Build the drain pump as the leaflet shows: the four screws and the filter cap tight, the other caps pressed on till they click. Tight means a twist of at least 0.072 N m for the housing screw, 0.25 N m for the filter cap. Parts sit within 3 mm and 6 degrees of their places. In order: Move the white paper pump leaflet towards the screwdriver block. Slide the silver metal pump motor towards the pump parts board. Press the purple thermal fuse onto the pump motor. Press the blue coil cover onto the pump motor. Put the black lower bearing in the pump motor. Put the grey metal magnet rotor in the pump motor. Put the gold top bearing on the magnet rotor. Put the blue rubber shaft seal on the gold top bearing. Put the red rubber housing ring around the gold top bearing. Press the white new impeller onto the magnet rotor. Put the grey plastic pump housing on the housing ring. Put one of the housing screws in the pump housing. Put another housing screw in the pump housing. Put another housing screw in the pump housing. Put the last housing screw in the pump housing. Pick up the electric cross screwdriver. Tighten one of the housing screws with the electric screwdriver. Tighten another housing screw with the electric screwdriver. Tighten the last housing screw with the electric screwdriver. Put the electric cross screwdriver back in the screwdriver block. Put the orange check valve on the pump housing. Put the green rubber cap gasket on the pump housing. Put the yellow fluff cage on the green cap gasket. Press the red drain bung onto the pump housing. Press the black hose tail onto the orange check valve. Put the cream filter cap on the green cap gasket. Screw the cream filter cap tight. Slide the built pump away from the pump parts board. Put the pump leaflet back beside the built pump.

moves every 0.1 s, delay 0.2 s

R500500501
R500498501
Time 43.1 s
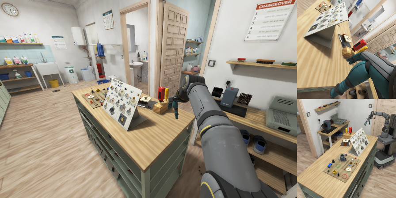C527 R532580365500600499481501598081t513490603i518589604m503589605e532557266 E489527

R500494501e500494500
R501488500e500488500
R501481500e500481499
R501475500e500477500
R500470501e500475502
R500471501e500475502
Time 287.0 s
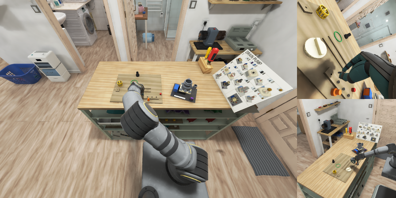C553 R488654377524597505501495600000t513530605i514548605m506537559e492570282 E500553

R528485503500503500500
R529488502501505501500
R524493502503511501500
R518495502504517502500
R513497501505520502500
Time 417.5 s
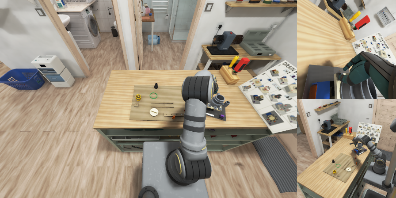C553 R612649368510599492588495547008t513525604i513553606m505537562e539566306 E500553

R501499501506498503500
hold
hold
hold
R500503500500501500500
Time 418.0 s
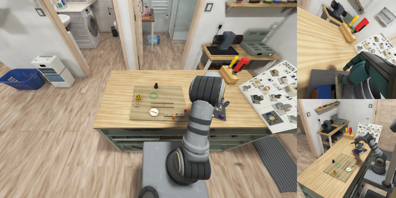C553 R611648369504600503587495550008t513525604i513553606m505537562e543562302 E500553

R500505500500502500500
R500508500500503500500
R500508500500503500500
R500508499500503500500
R500507499500503500500
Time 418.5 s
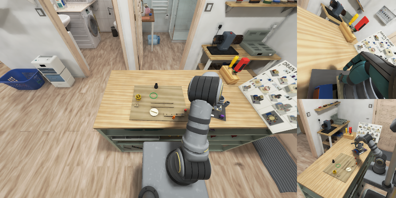C553 R611650369504600504588494548008t513525604i513553606m505537562e542563303 E500553

hold
hold
hold
hold
R500500500500503500500
R500500501500506500500
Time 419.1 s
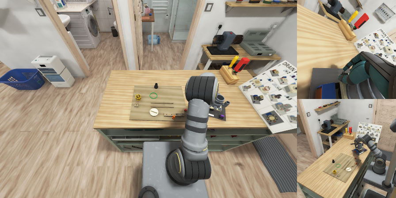C553 R611652368504600503589494545008t513525604i513553606m505537562e541565305 E500553

R500500501500506500500
R500500501
hold
hold
Rt500502500i500497500
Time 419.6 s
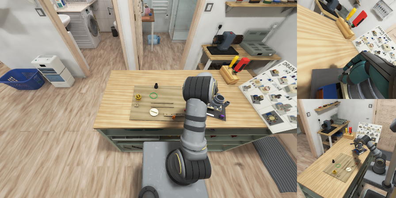C553 R611653369505600503592494539008t513525604i513553606m505537562e539566307 E500553

Rt500504500i501494500
hold
Rt500504500i501494500
Rt500503501i501494500
Rt500499500i500497499
Rt500502499i500497498m500500499
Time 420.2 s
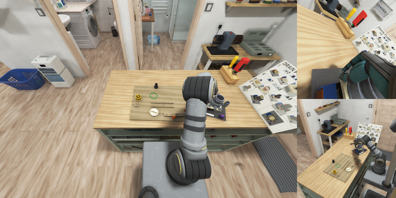C553 R611653369505600503592494539001t513528604i514548606m505537562e539566307 E500553

Rm500500498
Rt501506499i501496500m500500497
hold
Ri500496499
Rt500501500i500497499
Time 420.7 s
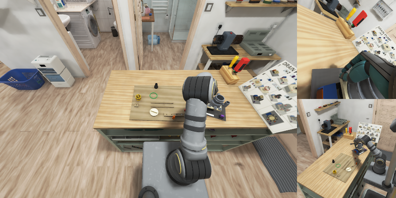C553 R611653369505600503592494539000t513531604i514544606m505537560e539566307 E500553

Rt499502500i500497499
Rt499504500
Rt500503499i500501500
Rt500499500i499506501m500500501
Rt500495500i499512502m500500503
Rt500494500i499510501
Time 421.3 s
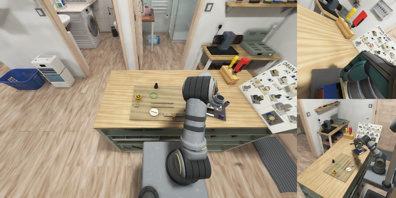C553 R611653369505600503592494539000t513532605i515540604m505537559e539566307 E500553

Ri499513500
Ri499507499
Ri499504500
hold
hold
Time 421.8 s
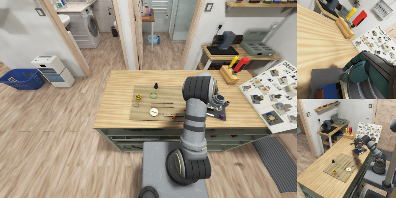C553 R611653368505600503592494539006t513526604i513552605m505537562e539566307 E500553

hold
R500495501498500500500
R499490502497500499500
R500488502492499496500
R500490502487499494500
R500493501484499493500
R501494500483499493500
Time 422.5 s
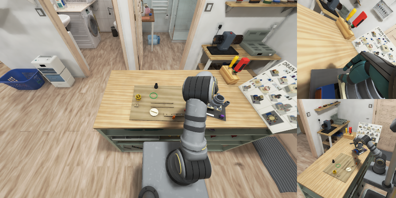C553 R611650369506600499592495540006t513526604i513553606m506537562e539566306 E500553

R501495499486499494500
R501496500489499495500
R500497500
hold
R500500500499500499500
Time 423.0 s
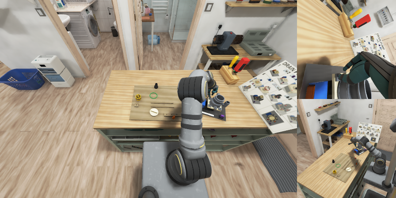C553 R612647368515597479590495542006t513526604i513553606m506537562e536570310 E500553

hold
hold
R501496499
R502492498
hold
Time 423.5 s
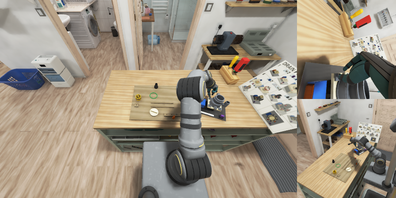C553 R612647368518595475590494543006t513526604i513553606m506537562e536570311 E500553

hold
hold
hold
R502488502t500495500i500504500
R504478503500501501500t500493500i500507500
R506477503501507501500
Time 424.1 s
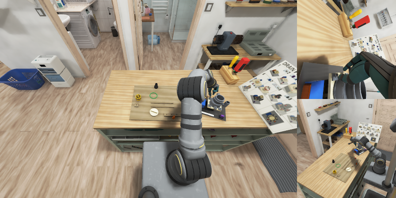C553 R612645367518595475590494543006t513526604i513553606m506537562e536569310 E500553

R508484501503513500500
R509492499503518500500
R509496497504521500500
R509498496504522500500
R509498496504522500500
